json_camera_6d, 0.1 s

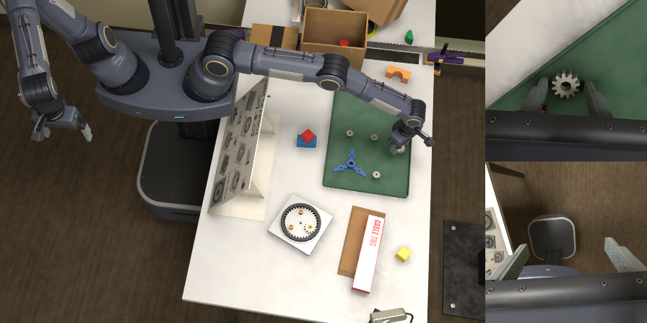R -484 -75 1570, 4 44 90, -99 -10 9, 110. L 547 -53 1977, 4 45 89, -78 57 -25, 52. Base. Camera 1792, -4 -44 -90
{"right": {"position": [-0.484, -0.075, 1.570], "rotation": [-0.127, 0.891, -0.435, -0.991, -0.098, 0.090], "gripper": 0.110}, "left": {"position": [0.547, -0.053, 1.977], "rotation": [0.620, 0.690, -0.373, -0.784, 0.570, -0.246], "gripper": 0.052}, "base": [0.000, 0.000, 0.000]}

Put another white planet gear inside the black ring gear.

{"right": {"position": [-0.484, -0.076, 1.570], "rotation": [-0.127, 0.891, -0.436, -0.991, -0.097, 0.091], "gripper": 0.110}, "left": {"position": [0.547, -0.053, 1.977], "rotation": [0.620, 0.691, -0.372, -0.784, 0.570, -0.246], "gripper": 0.012}, "base": [0.000, 0.000, 0.000]}
